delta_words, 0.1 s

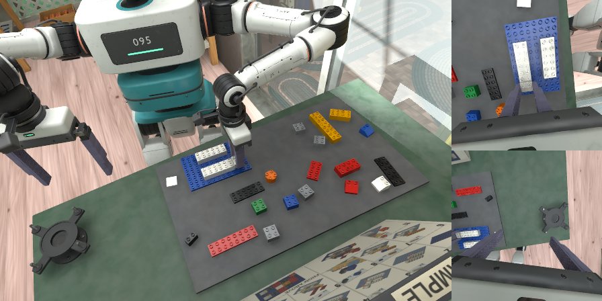R -379 481 356, 0 100 0, -99 0 -13, 128. L -36 678 519, 0 100 0, -35 0 94, 31. Base. Camera 718, -8 77 63, 99 10 0

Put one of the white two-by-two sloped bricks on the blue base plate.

R right 0 L left 1 down 2 tipaway 0 close 10 B500500500
